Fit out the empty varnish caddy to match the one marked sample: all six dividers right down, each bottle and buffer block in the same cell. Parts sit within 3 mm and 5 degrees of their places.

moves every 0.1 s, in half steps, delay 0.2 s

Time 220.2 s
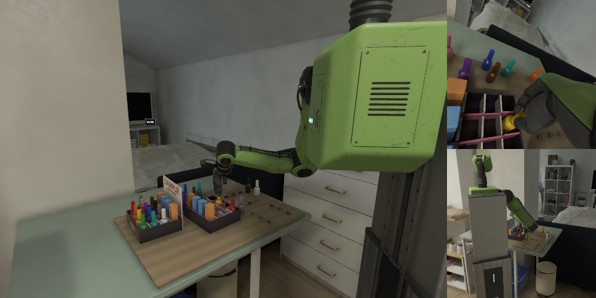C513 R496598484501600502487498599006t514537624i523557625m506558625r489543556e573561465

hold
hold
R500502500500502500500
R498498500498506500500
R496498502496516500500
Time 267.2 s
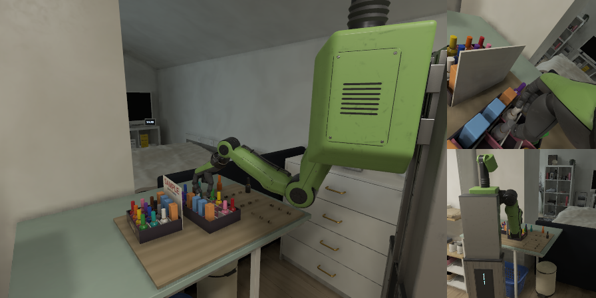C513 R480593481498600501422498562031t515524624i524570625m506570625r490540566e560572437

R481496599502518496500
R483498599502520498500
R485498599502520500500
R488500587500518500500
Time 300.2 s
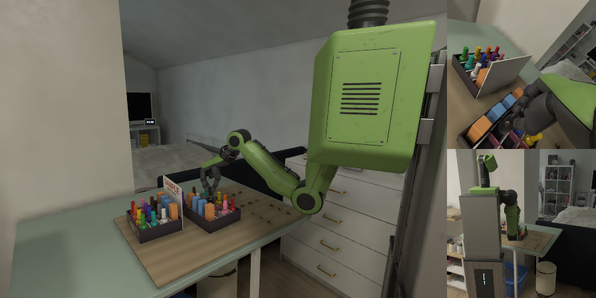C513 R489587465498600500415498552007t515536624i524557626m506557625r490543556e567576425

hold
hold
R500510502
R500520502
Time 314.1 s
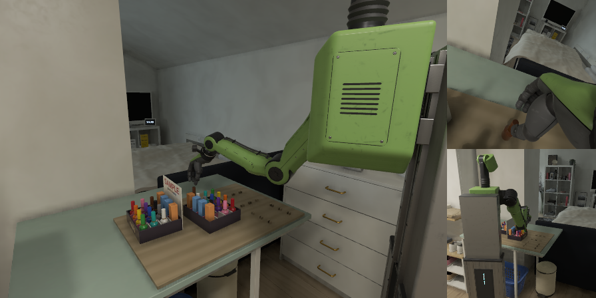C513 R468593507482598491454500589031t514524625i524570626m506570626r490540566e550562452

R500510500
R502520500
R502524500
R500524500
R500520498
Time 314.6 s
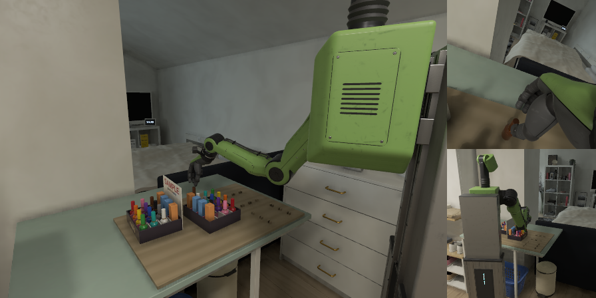C513 R469596507482598491454500589029t515525625i524569625m506568626r490540566e551563451

R500516498500500502500t500505500i500495500m500495500
R500512500t500512500i500488500m500488500
R500508500500500500500t500505499i500497499m500497499
Rt500502500i500497500m500497500
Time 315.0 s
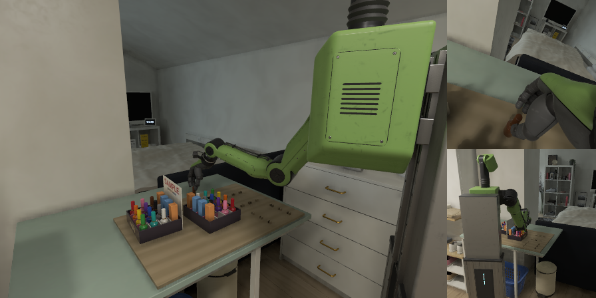C513 R469600507482598490454500589024t515527625i524566626m506566626r490540566e551563451

R498500500t500501500i500499500m500499500
Rt500506499i499495500m500495499r500500499
Rt500503500i500497500m500496500r500499500
Rt500502499m500498499r500499500
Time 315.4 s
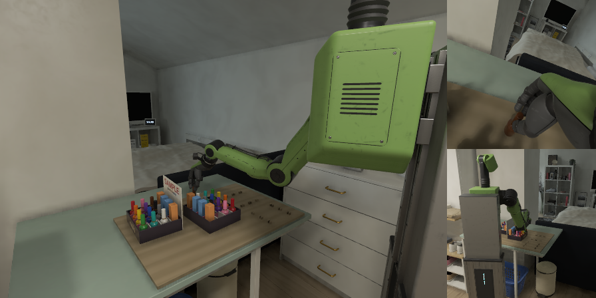C513 R468601507482598490454500589014t515532625i524561626m506560626r490540566e551563451

Rt500505498i500498499m500497498r500500499
Rt501510497i499496499m500495498r500500497
Ri499496498m500496498
R500498500r500500497
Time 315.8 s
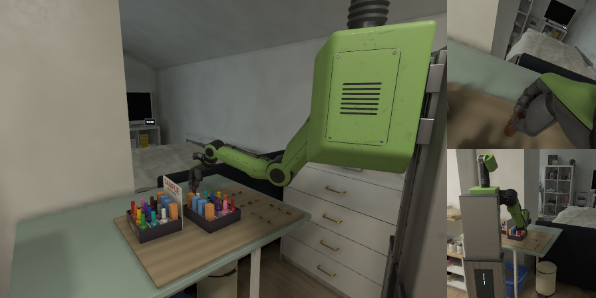C513 R468601507482598490454500589008t516535624i524558625m506558625r490540565e551563451

R502486498504498502500t500508498m499495498r500500497
R502470496510494505500t499505498i500497499m500496498
R505450488513490507500r500500497
R508432479517488510500m500496499r500501497
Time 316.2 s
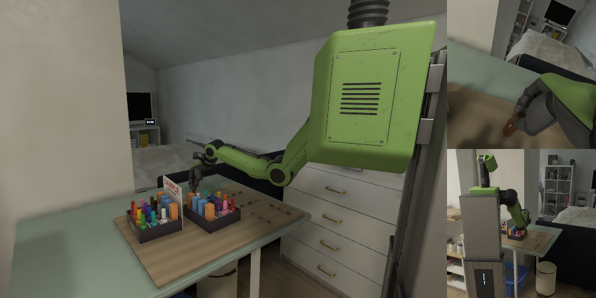C513 R469599507481598492453498588007t516536624i523558625m506558625r490540561e553564450

R513420461517486512500i499498500
R519418441515486511500t500508498r500501498
R529434424509486509500t500509498i499497499m500495498r500501498
R538452411506486505500t500510497i499496498
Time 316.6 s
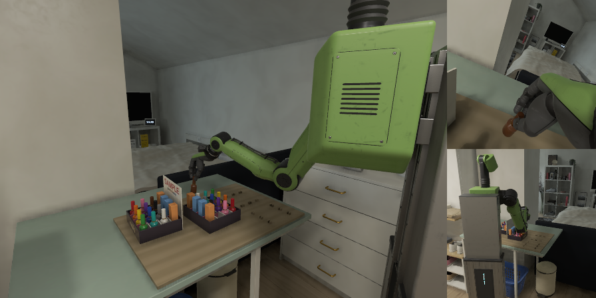C513 R471583501473596502446483582007t515536624i524557625m506558625r490541558e559568446

R545470406502486502500t500509497r500501499
R548482406498486500500m499494497r500502499
R550494406494488497500
R552506406490490495500
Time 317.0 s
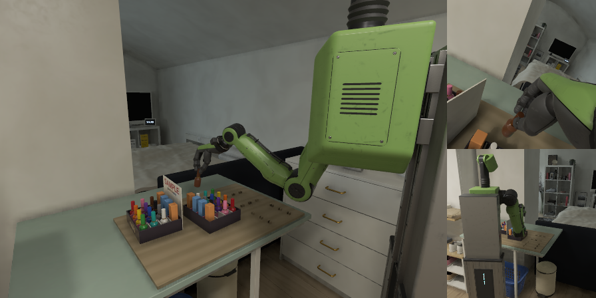C513 R480573482469595503438477575007t516536624i523557625m507558625r490542556e567574435

R552524414489490493500
R547540426487492489500
R533550447487494485500
R517554469489494485500t499507498i500497499m500496498
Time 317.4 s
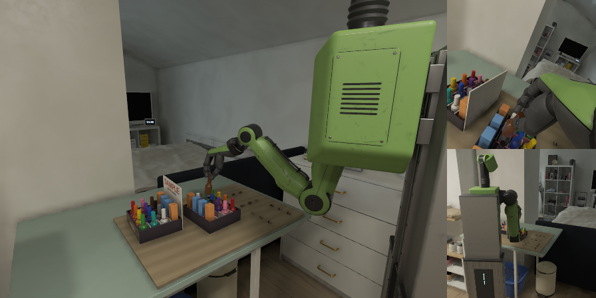C513 R492576463473596495432484572006t516536624i523557625m506557625r490543556e575578421

R505546486493496487500t499506498
R500534496497496492500t499505499i500498500
R498516500
hold
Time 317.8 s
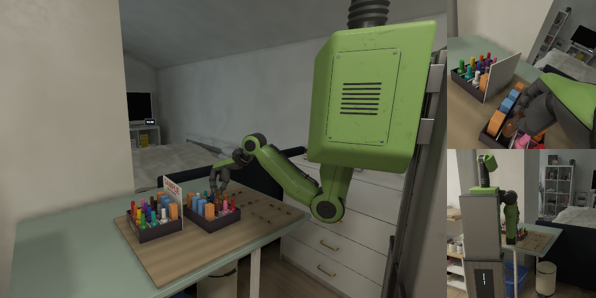C513 R496587457483598488428496569007t515536624i524557625m506558625r490543556e578578417

hold
R502502500
R504506500500500498500t499507498i499497499
R504512500
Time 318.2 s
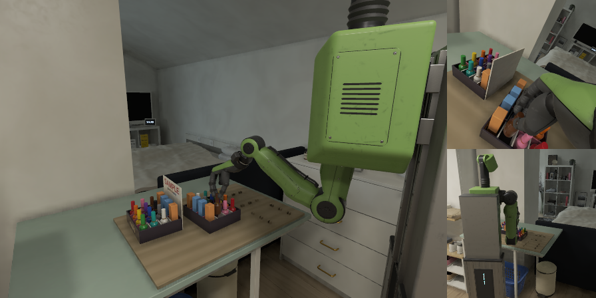C513 R496588457484598488428496569007t515536624i524557625m506558625r490543556e578578417

R500518500
R500522498500498500500
R500522498502498498500
R498522498502498498500
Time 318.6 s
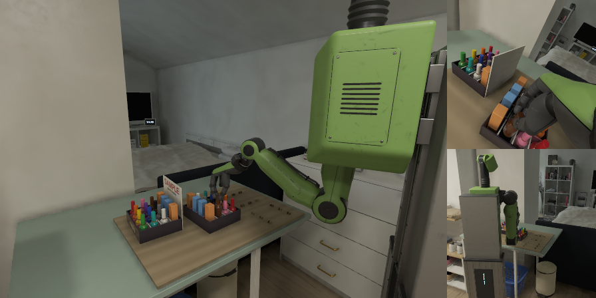C513 R496591457485598488428497569007t515536624i523557625m506558625r490543556e579578416

R498522500
R500520500500498500500
R500516498
R500510498500498500500
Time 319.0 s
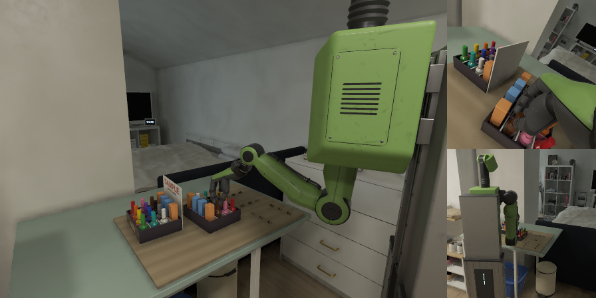C513 R496596457486598489427497568007t515536624i523557625m506558625r490543556e581579415

hold
hold
R500500502500502502500
R500500504499504506500
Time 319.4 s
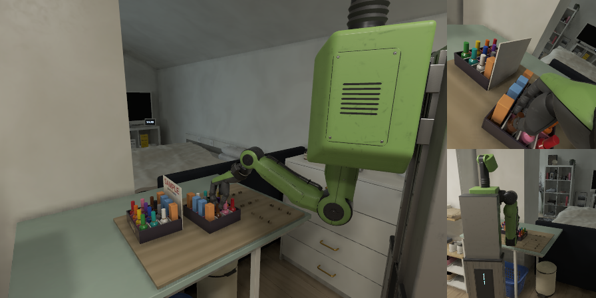C513 R496598457486598489426497567007t515536624i523557625m506558625r490543556e581579414

R500502502
R500504500
R500504500500500500500
hold
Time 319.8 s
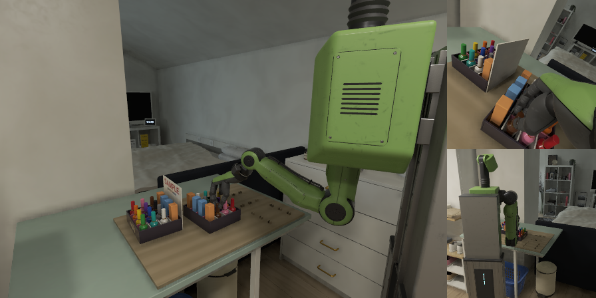C513 R496598457483598489427495569007t515536624i523557625m506557625r490543556e582579414

Rt500509497i499496499m500495498
Rt500510497m500494498
Rt500508498i500497499m500496499
Rt500502499i500499499m500499499
Rt500499500i500501500m500501500
Rt500497500i500503500m500502500
Rt500496500i500504500m500504500
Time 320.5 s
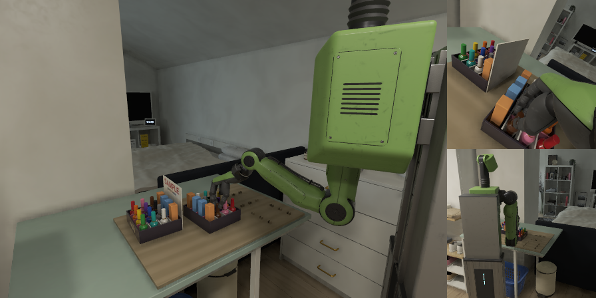C513 R496598457483598489427495569008t515535624i524557625m506558625r490543556e583579414

Rt500496500i500505500m500505500
Rt500495500i500505500m500505500r500498504
Rr500497506
Ri500502500r500498507
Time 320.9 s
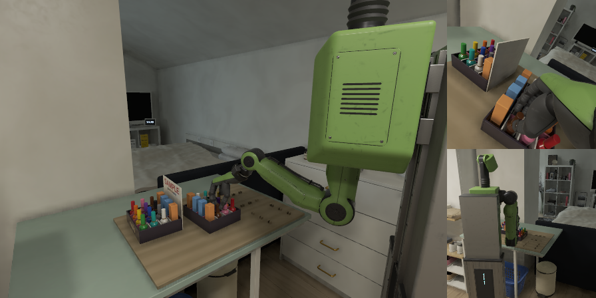C513 R496598457483598489427495569018t515531624i524563625m506563625r490543556e583579414

Rr500499506
R500498500m501501500r500500504
R500488500498502502500i500501500r500500503
R500474500498506504500t500495500i500505500m500505500r500500502
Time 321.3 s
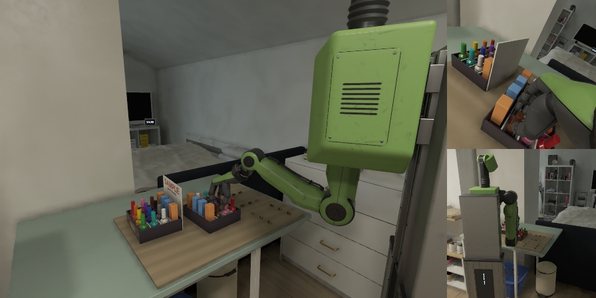C513 R496598457483598489427495569021t515528624i524564625m506565625r490541564e583579414

R497462506501506508500t500487500i500513500m500513500
R491452513503506510500t500486500i500514500m500514500
R484440527507506513500i500511500m500511500
R481434538511506515500t500495500
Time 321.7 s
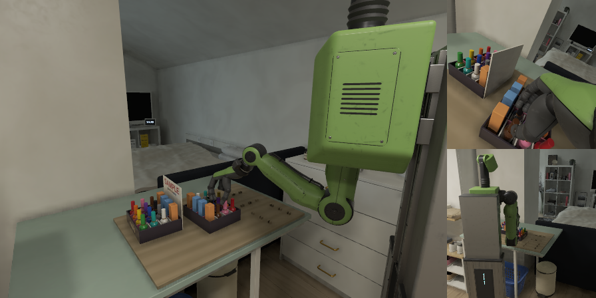C513 R494588459476597491431490572046t515517624i524577625m506578625r490541566e581579416

R484446545511506511500
R490462545510506505500
R497480538506506501500
R500492528504504498500
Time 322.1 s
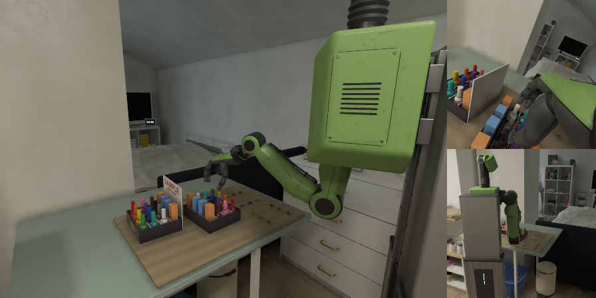C513 R491578468470595499435480573052t515513624i524580625m506581625r490541566e578578425

R501498514
hold
hold
hold
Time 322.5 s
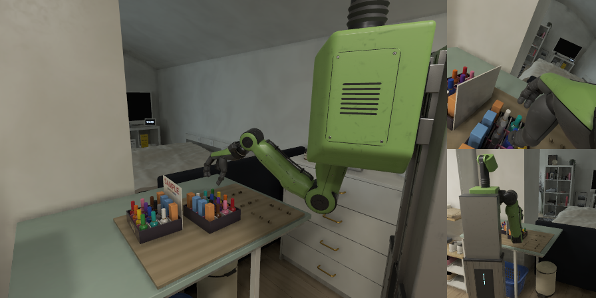C513 R491577472470596501436479574052t515513624i524580625m506581625r490541566e578577429

hold
hold
hold
hold
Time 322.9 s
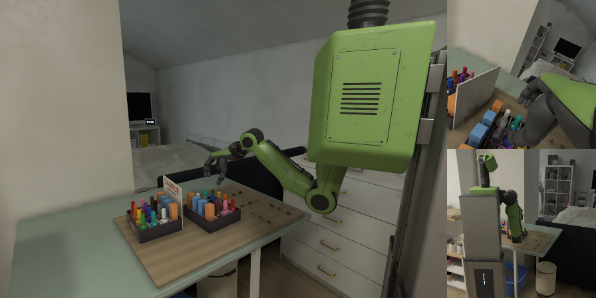C513 R491577472470596501436479574052t515513624i524580625m506581625r490541566e578577429

hold
hold
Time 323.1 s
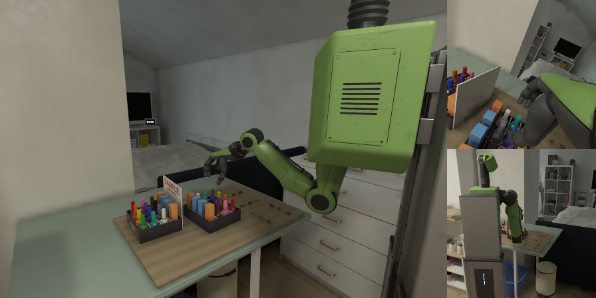C513 R491577472470596501436479574052t515513624i524580625m506581625r490541566e578577429

hold
hold
R500500500
done
